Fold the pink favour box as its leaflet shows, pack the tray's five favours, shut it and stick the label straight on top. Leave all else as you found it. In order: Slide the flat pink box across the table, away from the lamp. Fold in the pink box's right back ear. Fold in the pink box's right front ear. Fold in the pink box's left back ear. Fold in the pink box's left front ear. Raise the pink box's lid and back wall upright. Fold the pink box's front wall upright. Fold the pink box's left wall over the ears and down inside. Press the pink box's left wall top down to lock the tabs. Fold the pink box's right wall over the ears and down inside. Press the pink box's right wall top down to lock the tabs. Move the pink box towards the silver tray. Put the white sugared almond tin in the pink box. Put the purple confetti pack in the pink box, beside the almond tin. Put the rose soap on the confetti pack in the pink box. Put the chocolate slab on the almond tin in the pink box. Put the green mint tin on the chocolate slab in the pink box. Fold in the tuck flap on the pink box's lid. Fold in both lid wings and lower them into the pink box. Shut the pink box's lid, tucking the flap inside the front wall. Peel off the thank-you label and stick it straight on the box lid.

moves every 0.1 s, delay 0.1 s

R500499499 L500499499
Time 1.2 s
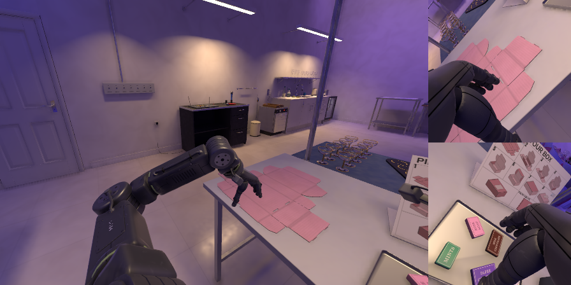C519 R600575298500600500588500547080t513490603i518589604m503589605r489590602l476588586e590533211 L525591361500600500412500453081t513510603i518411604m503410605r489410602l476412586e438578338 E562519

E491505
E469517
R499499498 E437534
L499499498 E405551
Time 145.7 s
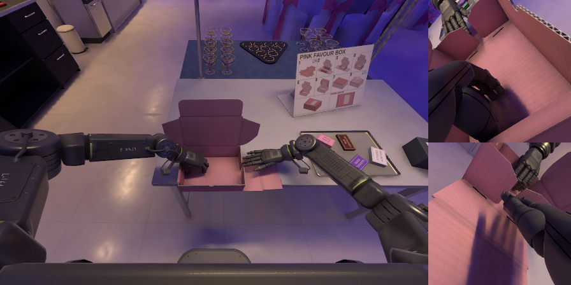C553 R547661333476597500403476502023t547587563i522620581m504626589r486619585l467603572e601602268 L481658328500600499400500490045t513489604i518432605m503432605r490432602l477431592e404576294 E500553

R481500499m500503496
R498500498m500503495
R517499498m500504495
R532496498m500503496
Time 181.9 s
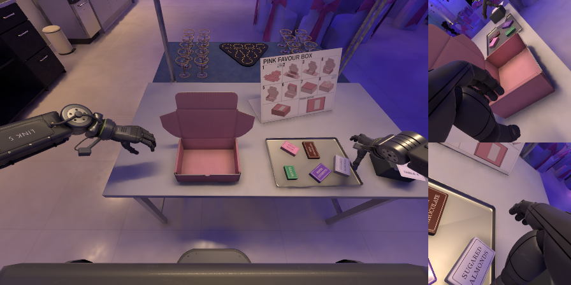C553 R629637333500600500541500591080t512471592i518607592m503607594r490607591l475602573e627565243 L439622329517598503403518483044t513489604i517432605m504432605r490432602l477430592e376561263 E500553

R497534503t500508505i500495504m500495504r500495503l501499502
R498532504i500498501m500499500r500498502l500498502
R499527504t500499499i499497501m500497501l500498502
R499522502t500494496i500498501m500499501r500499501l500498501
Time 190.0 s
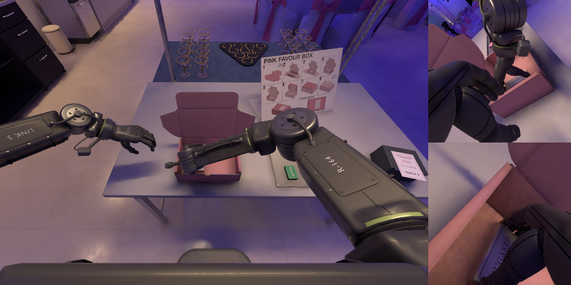C553 R479655337500600500500500600080t512490603i518589604m503586605r489586602l477581589e546575306 L439622329517598503403518483044t513489604i517432605m504432605r490432602l477430592e377560263 E500553

R500468499t500499500i500502499m500503500r500503500l500502499
R500454498t500499500i500504499m500503500r500503500l500503498e507471507
R502443497t500495497i500508496m500507497r500507498l500509495e512465507
R508440497500498500500t500494497i500510495m500507497r500507497e514455507
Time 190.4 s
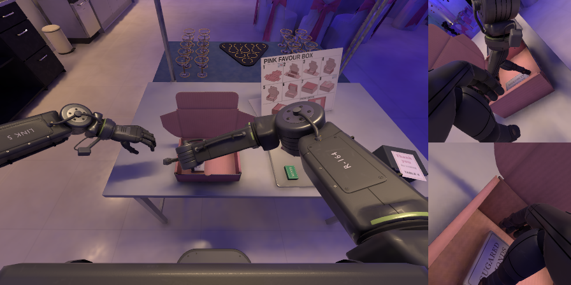C553 R479645337500600500500500600080t512488603i518589604m503589605r489589602l477583588e548567308 L439622329517598503403518483044t513489604i517432605m504432605r490432602l477430592e377560263 E500553

R529455495500495500500t500496497i500505497l500507495e529454505
R554475494499492500500l500504497e551461501
R574491492499490500500e571475494
R584498491499489500500e584488484
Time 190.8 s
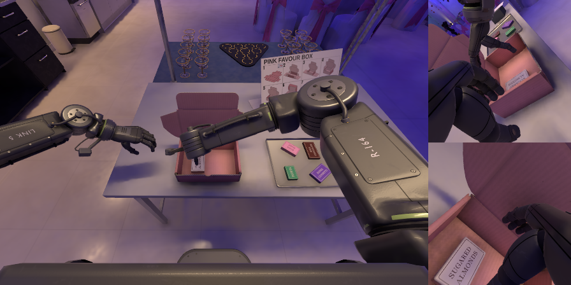C553 R489632336500600501494499600080t512484600i518595601m503595603r489595599l477592582e563554309 L439623329518598503403518483044t513489604i517432605m504432605r490432602l477430592e377560263 E500553

R588500490499488499500e589491474
R589501489499488499500e586492465
R589499489499488500500e588492453
R589498489499488500500e588499440
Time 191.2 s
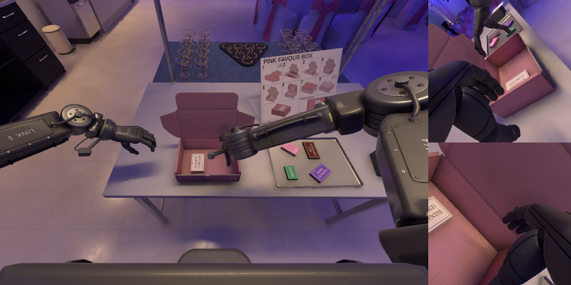C553 R513632334500600500482500598080t512484599i518595601m503595603r489596599l477593582e584552303 L439623329517598503403518483044t513489604i517432605m504432605r490432602l477430592e377560263 E500553

R588499489500488500500e581507431
R587502489500488500500t500500501e569511425
R585505490500488500500e557510424
R585506492500488500500e545507426
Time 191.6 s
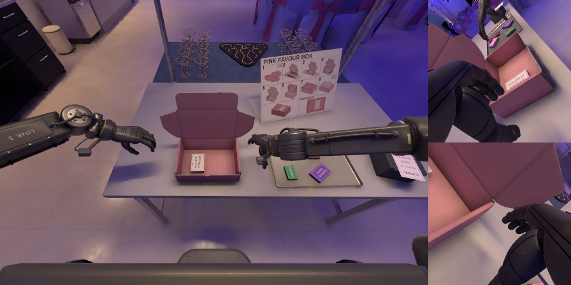C553 R546632330500600500467500594080t512483600i518595601m503595603r489596599l477593582e616554275 L439623329517598503403518483044t513489604i517432605m504432605r490432602l477430592e377560263 E500553

R585507494500488500500e533506433
R586507496500488499500e524505440
R587505495501488499500e517504448
R587503493501488499500
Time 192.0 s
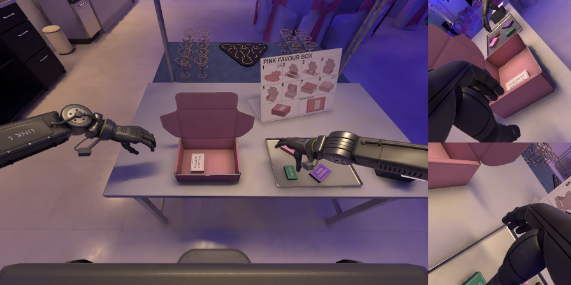C553 R574635329500600499454501589080t512483600i518595601m503595603r489596599l477593582e626556254 L439622329517598503403518483044t513489604i517432605m504432605r490432602l477430592e377560263 E500553

R586501492501488500500
R580500492501488500500
R557498494501491500500
hold
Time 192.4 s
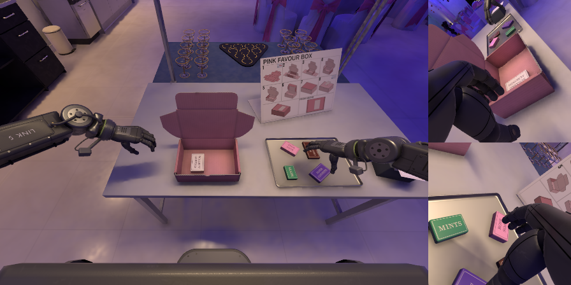C553 R598636327500600499444501583080t512483600i518595601m503595603r489596599l477593582e628557245 L439623329517598503403518483044t513489604i517432605m504432605r490432602l477430592e376560264 E500553

hold
R502499499500499500500
hold
hold
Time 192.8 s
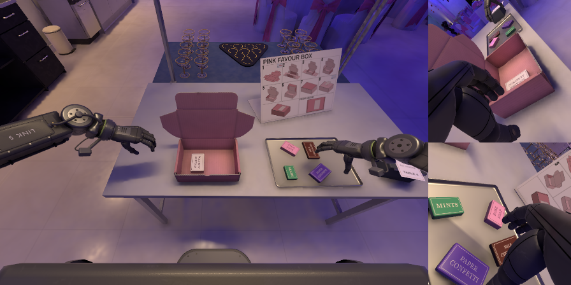C553 R606635326500600500440500580080t512483600i518595601m503595603r489596599l477593582e628557244 L439623329517598503403518483044t513489604i517432605m504432605r490432602l477430592e377561263 E500553

hold
hold
R500512498t500507503i500495503m500494503r500495503l500495504
R501524496500501500500t500513504i499490505m500488503r500489503l500491506
R502533495t500513504i500488504m500487502r500488502l500491506
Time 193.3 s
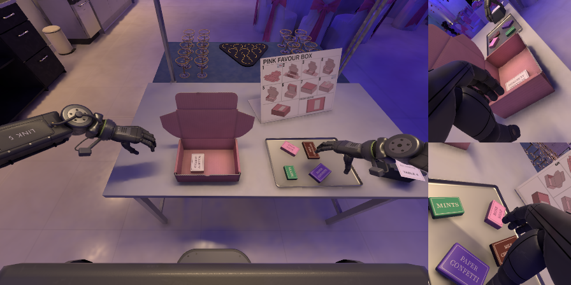C553 R606637326500600500440500580080t512486602i518593602m503592604r489593601l477591584e628557245 L439623329517598503403518483044t513489604i517432605m504432605r490432602l477430592e377560264 E500553

R502534496t500510502i500489502m500490501r500490501l500492504
R501530497t500503500i500494500m500495500r500494500l500497501
R499525498t500501500i500497500r500497500l500498501
R499521498t500501500
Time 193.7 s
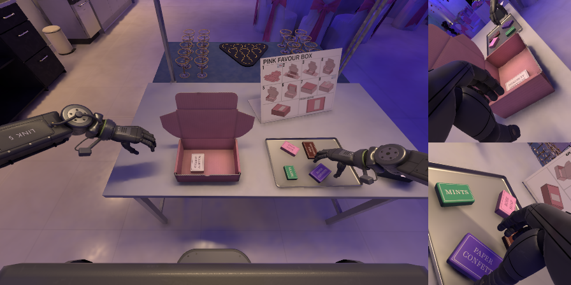C553 R607648325500600499441500581069t512498605i518580605m503580605r489581602l477582589e627559249 L439623329517598503403518483044t513489604i517432605m504432605r490432602l477430592e376560263 E500553

R499518498t500504501i500498501m500499500l500499501
R499517498t500501500i500500499
R499515499i500500499
R500510499
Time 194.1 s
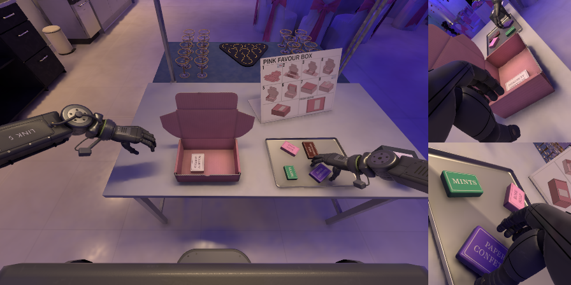C553 R606654325500600500441500581066t512500605i518579605m503579605r489580602l477581589e626562252 L439623329517598503403518483044t513489604i517432605m504432605r490432602l477430592e376560263 E500553

Ri500501500
hold
hold
hold
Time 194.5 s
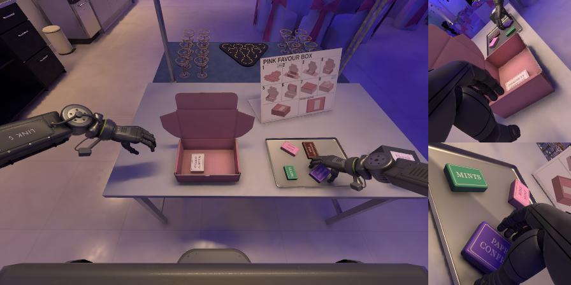C553 R606657324500600500441500581068t512499605i518580605m503579605r489580602l477581589e626563253 L439623329517598503403518483044t513489604i517432605m504432605r490432602l477430592e376560263 E500553

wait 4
R500498499t500504500i500494500m500495500r500495500l500496502
hold
Rt500504500i500494500m500495500r500494500l500496502
Rt500504500i500494500m500495500r500495500l500496501
Rt500504500i500494500m500495500r500495500l500495501
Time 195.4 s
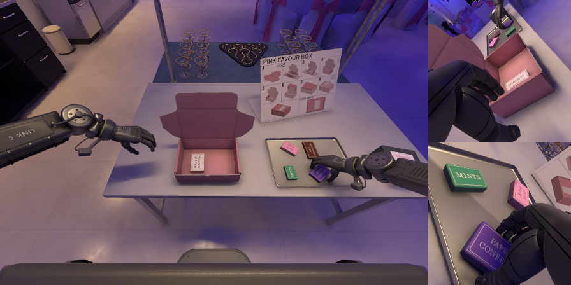C553 R607656324500600500441500581059t512503605i518574605m503574605r490575602l477577591e626562253 L439623329517598503403518483044t513489604i517432605m504432605r490432602l477430592e376560263 E500553

Rt500504500i500494500m500495500r500495500l500496500
Rt500504500i500495500m500495500r500495500l499499499
Rt500504500i500495500m500495500r500495500l499501499
Rt500499500i500500501m500495500r500495500l499502498
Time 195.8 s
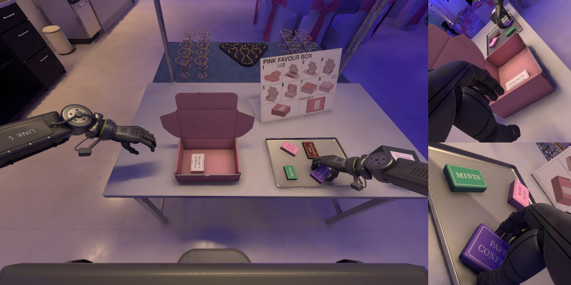C553 R607656324500600500441500581048t512507605i518567605m503568605r490568602l478569593e626562253 L439623329517598503403518483044t513489604i517432605m504432605r490432602l477430592e376560263 E500553

Rt500502500i500499500m500499500r500494500l499500498
Rt500511499i500496499m500499499r500499500l499494498
Rt501519498i500492499m500498499r500499500
Rt501520498i500491499m500496499r500497500
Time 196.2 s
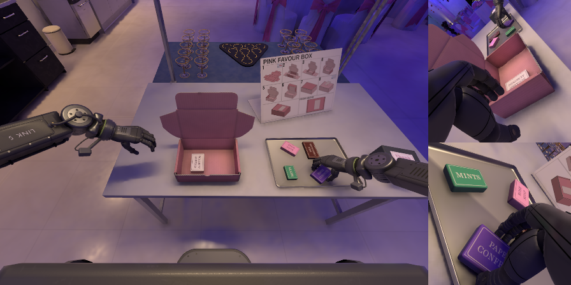C553 R607656324500600500441500581047t513506605i518566605m503566605r489565602l477567592e626562253 L439623329517598503403518483044t513489604i517432605m504432605r490432602l477430592e376560263 E500553

R499499499t500519498i499489499m500493499l500498500
Ri499488498m500492499l500497500
Rr501495499
R499498499i500489498
R499496499
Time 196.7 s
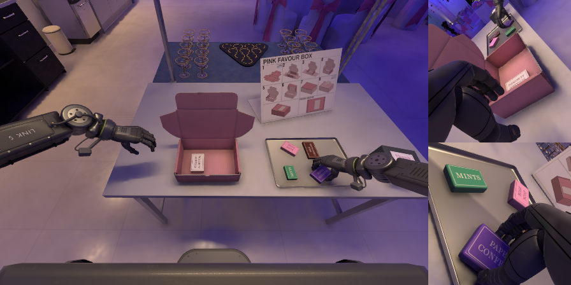C553 R606656324500600500441500581044t513508605i517565605m503565605r489565602l477561591e626562253 L439623329517598503403518483044t513489604i517432605m504432605r490432602l477430592e376560263 E500553

R500492498
R500488499
R500480499
R500471499
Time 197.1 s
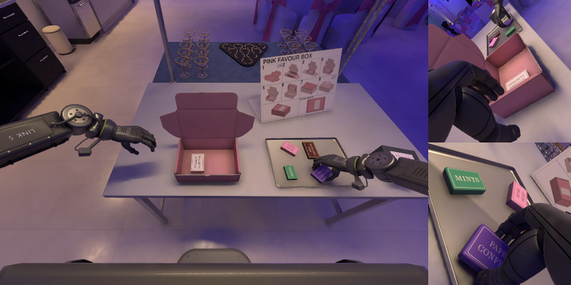C553 R606654324500600500441500581044t513508605i517565605m503565605r490565602l477561591e626561251 L439623329517598503403518483044t513489604i517432605m504432605r490432602l477430592e376560263 E500553

R499462499
R499455498
R498453498
R498455499t499520497m501495498
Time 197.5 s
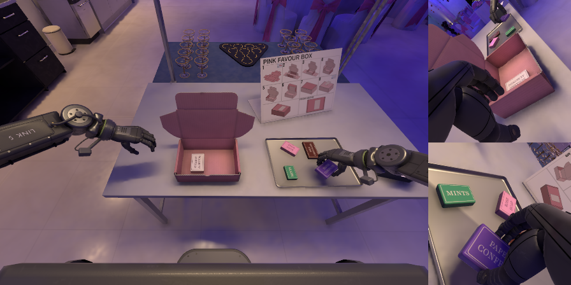C553 R606641324500600500441500581044t513508605i517565605m503565605r490565602l477561591e628557243 L439623329517598503403518483044t513489604i517432605m504432605r490432602l477430592e376560263 E500553

R499464499
hold
R500490500
R499497500500500500500
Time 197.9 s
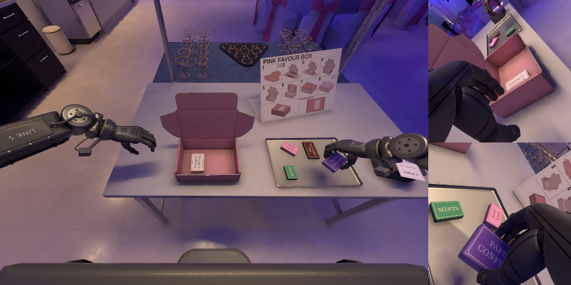C553 R606631324500600500441500581044t513508605i518565605m504565605r490565602l477561591e629556240 L439623329517598503403518483044t513489604i517432605m504432605r490432602l477430592e377561264 E500553

hold
R499499499
hold
hold
hold
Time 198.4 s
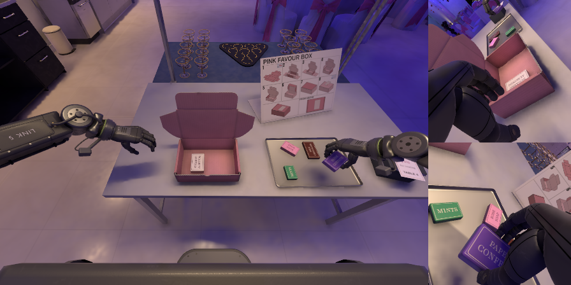C553 R606630324500600500441500581044t513508605i518565605m504565605r490565602l477561591e629556240 L439623329517598503403518483044t513489604i517432605m504432605r490432602l477430592e376560263 E500553

R476498501500505500500
R452497504500509500500
R432497507500512500500
R425496508501512500500
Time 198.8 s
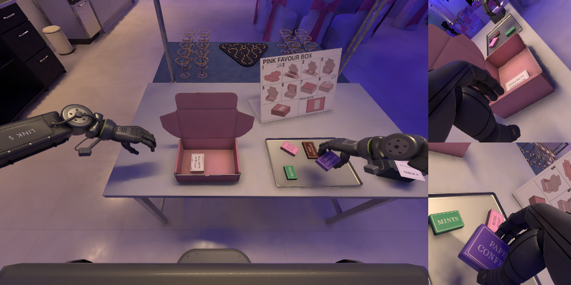C553 R594630326501600499447501585044t513508605i518565605m504565605r490565602l477561591e628556242 L439623329517598503403517483044t513489604i517432605m504432605r490432602l477430592e376560264 E500553

R422496509501513500500e493500541
R422496510501513501500
R424496511501514501500
R426496510501514501500
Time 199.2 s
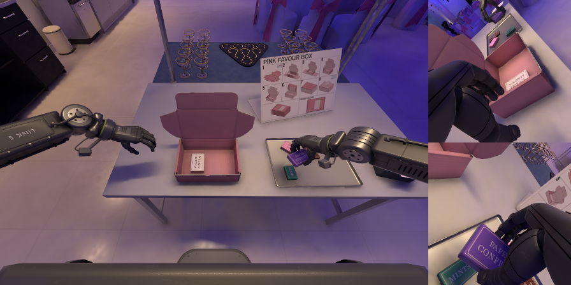C553 R569629329501600499460502592044t513508605i518565605m504565605r490565602l477561591e625557257 L439623329517598503403517483044t513489604i517432605m504432605r490432602l477430592e377560263 E500553

R425497511501514501500
R424498511502514501500e462514566
R423499510501514501500e453513568
R422499508501514501500
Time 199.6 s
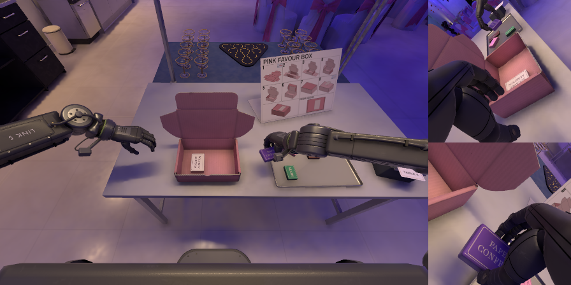C553 R544629332501600499475501597044t513508605i518565605m504565605r490565602l477561591e614561278 L439623329517598503403517483044t513489604i517432605m504432605r490432602l477430592e377560263 E500553

R422499508501513500500
R423500509501513500500e432515556
R425500509501513500500e426503552
R431501508501512501500m500495500r500497499e424490545
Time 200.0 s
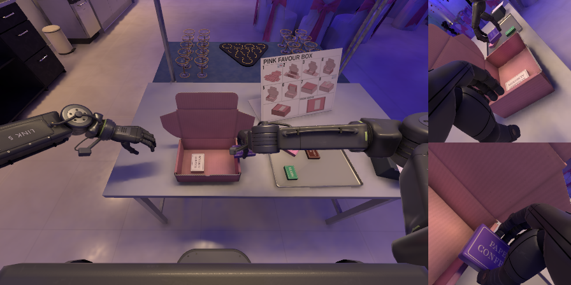C553 R519629336500600499490501600044t513508605i518565605m504565605r490565602l477561591e593565297 L439623329517598503403517483044t513489604i517432605m504432605r490432602l477430592e377560263 E500553

R447511506501509500500e433485534
R465523504501506500500e449495521
R483533502e468507510
R494538500
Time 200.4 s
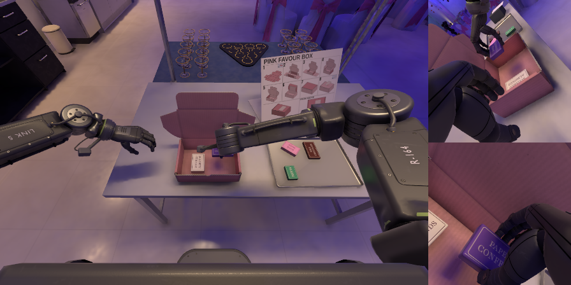C553 R505636338501600500499500600044t513508605i518565605m504565606r490565602l477561591e575563306 L439623329517598503403518483044t513489604i517432605m504432605r490432602l477430592e377560263 E500553

R500540499
R501540498
R500536497
R500531496
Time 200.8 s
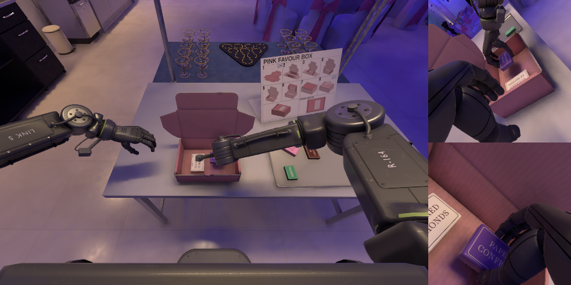C553 R504649338500600500499500600044t513508605i518565605m504565606r490565602l477561591e572571305 L439623329517598503403518483044t513489604i517432605m504432605r490432602l477430592e377560263 E500553

R501523496e494514498
R502517497
R502509498
hold
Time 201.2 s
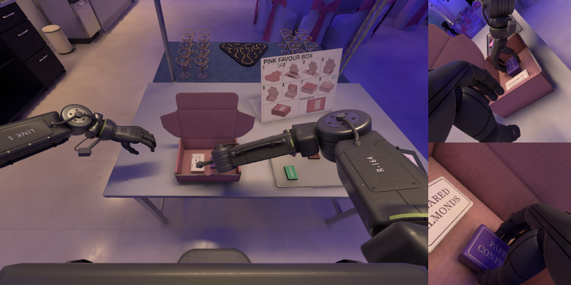C553 R504655337500600500499500600044t513508605i518565605m504565606r490565602l477561591e570575305 L439623329517598503403518483044t513489604i517432605m504432605r490432602l477430592e377560263 E500553

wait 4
R501500499
hold
hold
R501499499t500510499i500495499m500497499r500499500
R501497499t501500500i500499500m500499500r500499500
R501492498t500499500i500501500m500501500r500501500l500501500
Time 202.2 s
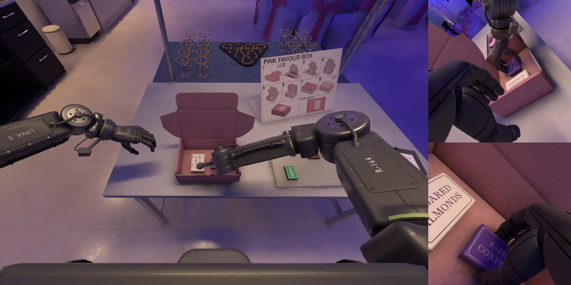C553 R504656337500600500499500600045t513507604i518565605m504565606r490565602l477561591e570575304 L439623329517598503403518483044t513489604i517432605m504432605r490432602l477430592e377560263 E500553

R501484498t500499500i500502500m500502500r500502500l500502500
R502469500t499499500i500503500m500503500r500503500l500503500
R503453501t500498500i500503500m500503500r500503500l500504500e510471504
R503443501500501500500t500493500i500509500m500510500r500510500l500512500e510461505
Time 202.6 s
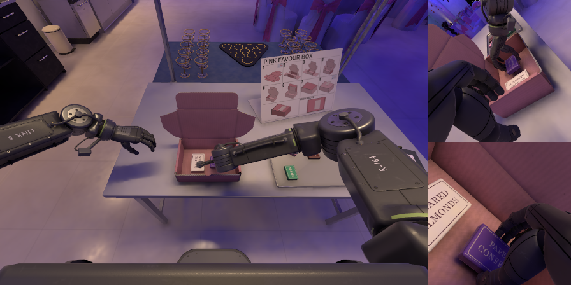C553 R504650337500600500499500600050t513505604i518568605m504568606r490567602l477563591e573570305 L439623329517598503403518483044t513489604i517432605m504432605r490432602l477430592e377560263 E500553

R507441499500502500500t500495500i500509500m500510500r500510500l500514499e510453504
R528455498500507500500t500498500i500507500l501510499e521457498
R551471497499512500500e536469489
R572486498499517500500e551482479
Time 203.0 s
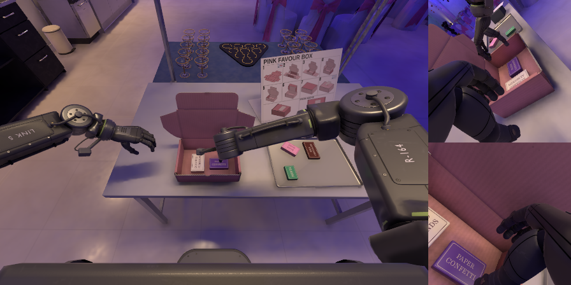C553 R509632337500600501503499600064t513500604i518577605m504578606r490577602l477577591e580556305 L439622329518598503403518483044t513489604i517432605m504432605r490432602l477430592e377561263 E500553

R582493499499520500500l500501500e556492472
R586499501500522500500e555495468
R586502503500522499500l499501500e551496466
R584504511500522499500e543498467
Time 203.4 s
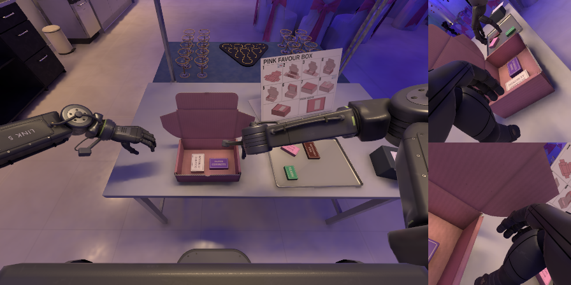C553 R534630337499600500525500597064t513501604i518577605m504578606r490578602l477578590e598554295 L439623329517598503403518483044t513489604i517432605m504432605r490432602l477430592e377560263 E500553

R582507518499522499500e535500470
R580510528500522500500e526506475
R579513534500522500500
R579514538500522499500
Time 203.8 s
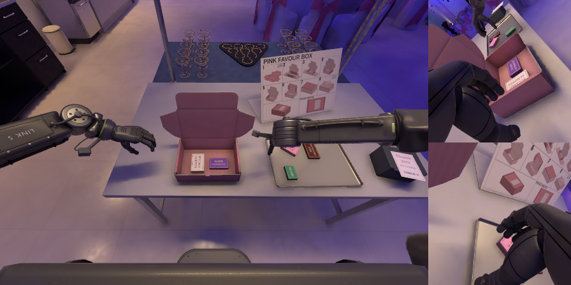C553 R561633344499600500548501588064t513501604i518577605m504578606r490578602l477579590e608555286 L439623329517598503403518483044t513489604i517432605m504432605r490432602l477430592e377560263 E500553

R574514538500521499500
R553510527501515499500
R529505514
hold
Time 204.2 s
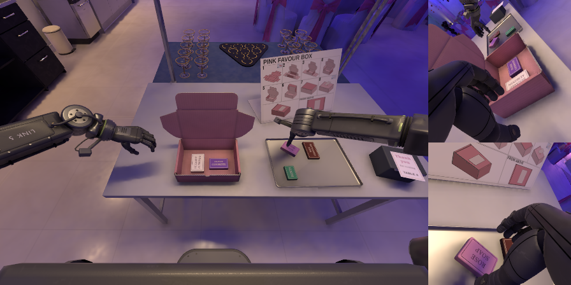C553 R582637355499600499565501576064t513501604i518577605m504578606r490578602l477579590e609558284 L439623329517598503403518483044t513489604i517432605m504432605r490432602l477430592e377560263 E500553

hold
hold
hold
hold
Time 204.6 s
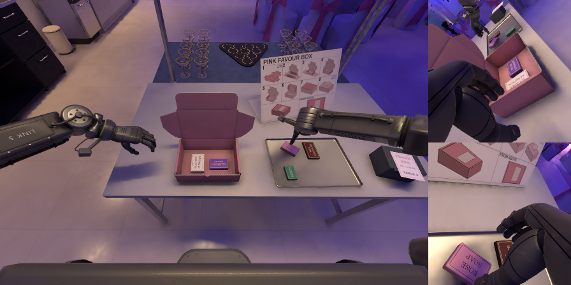C553 R584638356500600500566500575064t513501604i518577605m504578606r490578602l477579590e609558284 L439623329517598503403518483044t513489604i517432605m504432605r490432602l477430592e377560263 E500553

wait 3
R500511500t500501500m500499500
R500521500
R500529500500501500500e490513509
R500531499e490513508
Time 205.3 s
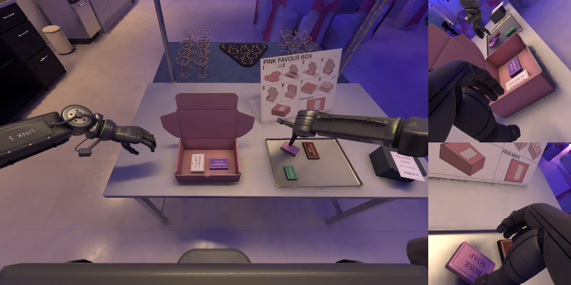C553 R584642356500600500566500575063t513501604i518577605m504577606r490578602l477579590e608560285 L439623329517598503403518483044t513489604i517432605m504432605r490432602l477430592e377560263 E500553

R500528499e490513508
R501524499e491513507
R500520499
R500517500
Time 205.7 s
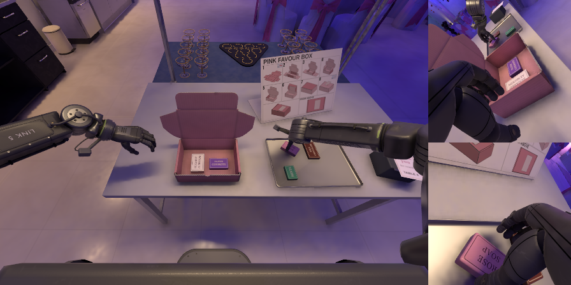C553 R584652356500600500567500574063t513501604i518577605m504577606r490578602l477579590e605564288 L439623329517598503403518483044t513489604i517432605m504432605r490432602l477430592e377560263 E500553

R499515500
R500513499
R500509498
hold
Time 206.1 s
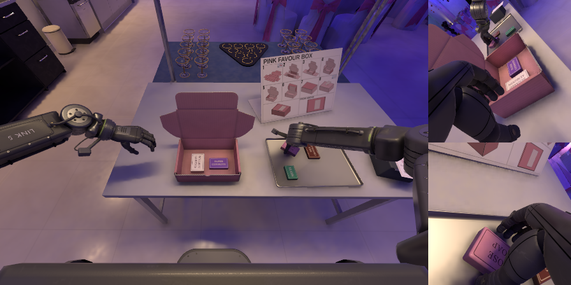C553 R584656356500600500567500574063t513501604i518577605m504577606r490578602l477579590e603567289 L439622329517598503403518483044t513489604i517432605m504432605r490432602l477430592e377560263 E500553

R500501499
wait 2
Rt500505500i500495500m500495500r500494500l500495501
hold
Rt500505500i500495500m500495500r500494500l500495501
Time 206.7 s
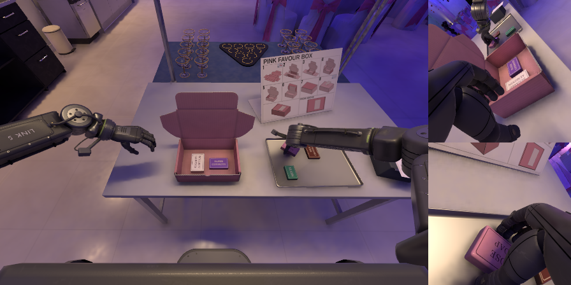C553 R584657356500600500567500574058t513504605i518575605m504575606r490575602l477575591e603567289 L439622329517598503403518483044t513489604i517432605m504432605r490432602l477430592e377560263 E500553

Rt500505500i500495500m500495500r500495500l500494500
Rt500505500i500495500m500495500r500495500l500494500
Rt500504500i500495500m500495500r500495500l500495500
Rt500504500i500495500m500494500r500495500l500495500
